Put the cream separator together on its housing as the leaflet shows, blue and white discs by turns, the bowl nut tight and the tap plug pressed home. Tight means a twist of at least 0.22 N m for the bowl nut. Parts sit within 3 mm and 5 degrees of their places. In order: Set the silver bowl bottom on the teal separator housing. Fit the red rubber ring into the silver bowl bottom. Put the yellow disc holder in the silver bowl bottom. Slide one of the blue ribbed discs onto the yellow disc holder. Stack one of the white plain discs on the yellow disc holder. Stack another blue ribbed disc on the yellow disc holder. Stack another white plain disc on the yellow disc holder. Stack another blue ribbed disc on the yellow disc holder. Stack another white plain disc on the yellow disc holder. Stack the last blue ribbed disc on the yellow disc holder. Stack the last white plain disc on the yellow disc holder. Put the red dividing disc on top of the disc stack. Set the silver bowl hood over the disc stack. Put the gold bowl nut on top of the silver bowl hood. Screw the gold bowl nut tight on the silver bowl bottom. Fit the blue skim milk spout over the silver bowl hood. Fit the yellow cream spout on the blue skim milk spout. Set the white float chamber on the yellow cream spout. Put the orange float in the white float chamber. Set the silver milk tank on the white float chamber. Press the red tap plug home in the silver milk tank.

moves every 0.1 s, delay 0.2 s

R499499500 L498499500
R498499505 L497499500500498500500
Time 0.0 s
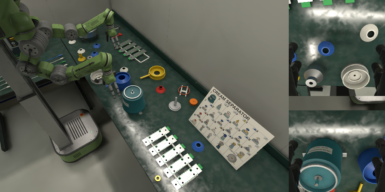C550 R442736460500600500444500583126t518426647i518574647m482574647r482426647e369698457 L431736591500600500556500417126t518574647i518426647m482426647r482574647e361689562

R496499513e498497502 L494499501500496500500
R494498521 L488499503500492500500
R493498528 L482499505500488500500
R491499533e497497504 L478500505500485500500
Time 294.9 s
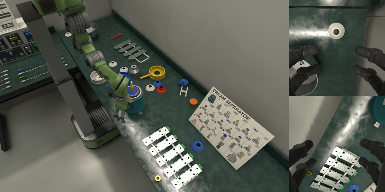C550 R471724400500600500542500591079t519453647i518548647m482548647r482452647e428677462 L285729714500600499447500585057t519536637i518463637m482464637r482536637e318657645

R501525499e500524500 L501524499e500522500
R500522498e500522500 L500521500e500521500
R500522498e500522500 L500521500e500522500
R500524499e500524500 L500523499e500524500
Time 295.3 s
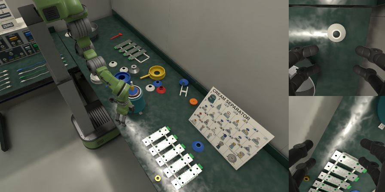C550 R471735400500600500542500591079t519453647i518548647m482548647r482452647e428687462 L285739714500600499447500585057t519536637i518463637m482464637r482536637e318666645

R500523499e500523500 L500521499e500524500
R500522499e500522500 L500520499e500523500
R500523499e500522500 L500521499e500522500
R500522499e500521500 L500521499e500521500
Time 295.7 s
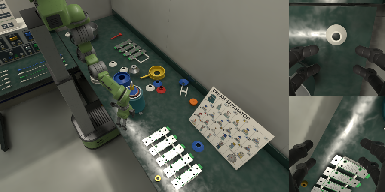C550 R471744400500600500542500591079t519453647i518548647m482548647r482452647e428696462 L285749714500600499447500585057t519536637i518463637m482464637r482536637e318675645

R500522499e500521500 L500520499e500521500
R500522499e500522500 L500520499e500521500
R500521499e500521500 L500519499e500521500
R500520499e500520500 L500519499e500521500
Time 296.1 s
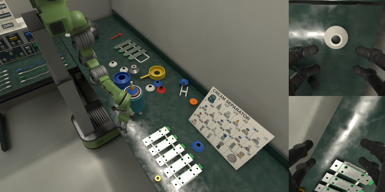C550 R471754400500600500542500591079t519453647i518548647m482548647r482452647e428705462 L285758714500600499447500585057t519536637i518463637m482464637r482536637e318684645

R500521499e500520500 L500520500e500521500
R500522499e500522500 L501521499e500522500
R500521499e500521500 L501520499e500521500
R501520499e500519500 L500518499e500519500
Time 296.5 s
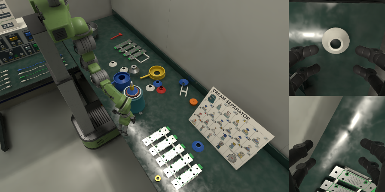C550 R471762400500600500542500591079t519453647i518548647m482548647r482452647e428714462 L285767714500600499447500585057t519536637i518463637m482464637r482536637e318693645

R501519499e500519500 L500518499e499519500
R500517499e500519500 L500516499e500520500
R500514499e500516500 L500513499e500520499
R500509499e500510500 L500507499e500514500
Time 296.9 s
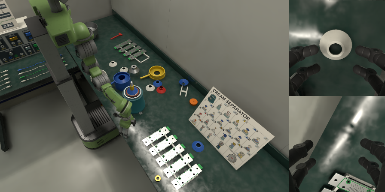C550 R471770400500600500542500591079t519453647i518548647m482548647r482452647e428722462 L285775714500600499447500585057t519536637i518463637m482464637r482536637e318701645

hold
hold
hold
hold
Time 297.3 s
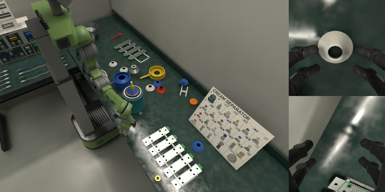C550 R471773400500600500542500591079t519453647i518548647m482548647r482452647e428727462 L285777714500600499447500585057t519536637i518463637m482464637r482536637e318707645

hold
L501506498
L501511497
L500514496
L499512497501500500500
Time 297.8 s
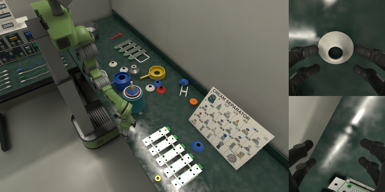C550 R471773400500600500542500591079t519453647i518548647m482548647r482452647e428726462 L285779713500600499447500585057t519536637i518463637m482464637r482536637e318707645

L500510498
L501507499
L501504500
L500505500
